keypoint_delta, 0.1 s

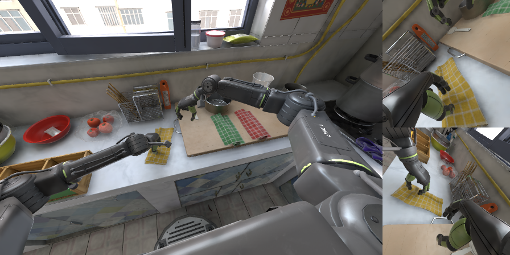R -25 455 475, 0 100 0, -96 0 27, 44, tips 15 17 124, 24 76 125, 6 76 125, -10 40 66, -21 39 60. L -178 568 362, 0 100 1, 2 1 -100, 31, tips 15 -24 125, 24 -70 125, 6 -70 125, -10 -41 65, -21 -39 60. Base. Head -15 48. Camera 609, 0 74 67, 100 0 0

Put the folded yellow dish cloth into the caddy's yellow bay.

R500500500504500499495500501t500500500i500500500m500500500l500500500 L504501529500501493501500511t500504500i500497500m500496500r500501500l500500500 B500500500 E499500
